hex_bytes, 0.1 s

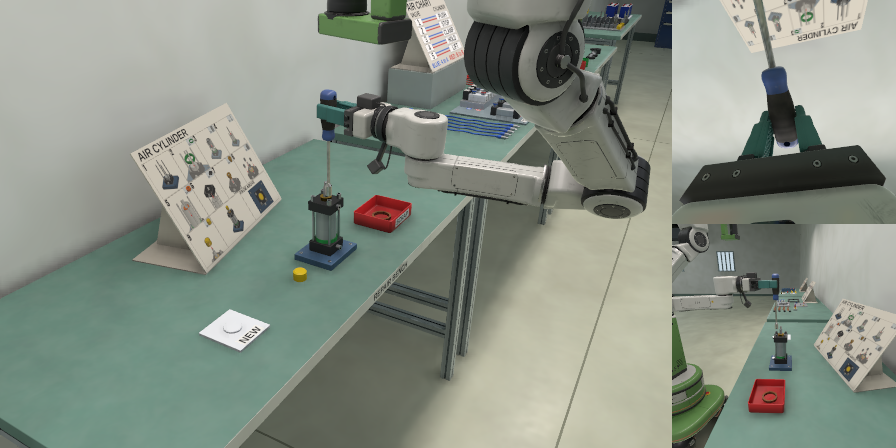R -12 328 1166, -79 -2 61, -61 1 -79, 32. Base. Camera 684, 0 45 89, 100 -1 0

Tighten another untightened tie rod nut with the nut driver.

7EB81B81372D7F97E0FFE800800800
